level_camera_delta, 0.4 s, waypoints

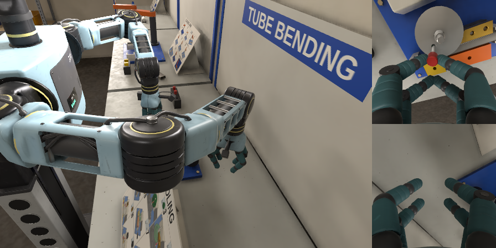R 133 524 477, 0 100 0, -94 0 34, 32, tips 18 -24 131, 19 24 131, -19 24 131, -19 -24 131. L -121 540 709, 0 100 0, -14 0 -99, 9, tips 18 10 129, 19 -15 130, -19 -5 128, -19 5 127. Base. Camera 685, 1 62 79, 100 -2 0

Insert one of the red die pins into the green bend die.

R500500500500500500501t500500500i500500500m500500500r500500500 L501510498504500499491t500480489i500535478m500525482r500475483 B500500500
